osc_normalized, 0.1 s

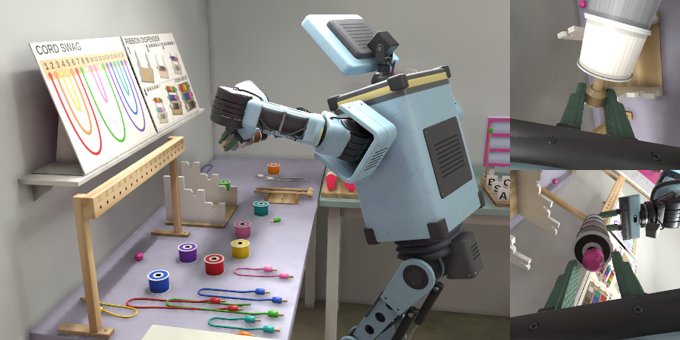R 545 5 294, -1 100 -4, -71 2 70, 42. L 538 240 283, 67 5 -74, -74 -4 -67, 24. Base. Camera -644 1406 685, 64 -71 -29, -75 -66 -2

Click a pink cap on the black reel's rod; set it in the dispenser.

[-0.003, -0.009, 0.000, 0.000, 0.000, 0.000, 0.24, 0.000, 0.000, 0.000, 0.000, 0.000, 0.000, 1.00, 0.000, 0.000, 0.000]
